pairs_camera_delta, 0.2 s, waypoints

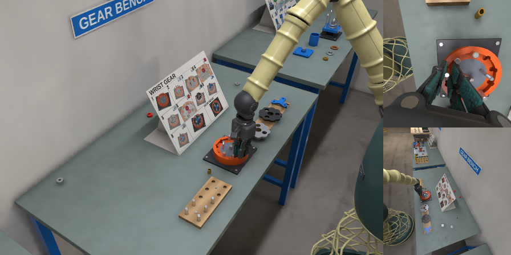R 196 93 1420, 1 79 62, -62 -48 62, 13. Base. Camera 1019, -1 -78 -62

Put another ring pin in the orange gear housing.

position x=-1 y=-18 z=-17 rotation rx=+0.0 ry=-0.1 rz=+0.1 | base forward=+0 left=+0 turn_left=+0.0
